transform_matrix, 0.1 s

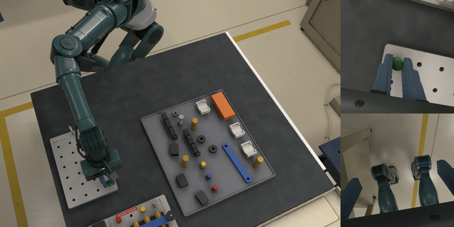R 416 -29 228, 0 0 -100, 0 -100 0, 110. L 434 694 49, 7 25 -97, 96 -27 0, 14. Base. Camera 516 1039 1034, -35 -37 -86, -77 63 4
right matrix: 1.000 0.000 0.000 0.416 0.000 -1.000 0.000 -0.029 0.000 0.000 -1.000 0.228; gripper: 0.110
left matrix: 0.257 0.964 0.068 0.434 0.930 -0.265 0.253 0.694 0.262 -0.002 -0.965 0.049; gripper: 0.014
base: 0.000 0.000 0.000

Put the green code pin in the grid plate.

left matrix: 0.256 0.964 0.068 0.434 0.931 -0.265 0.253 0.694 0.262 -0.002 -0.965 0.047; gripper: 0.000
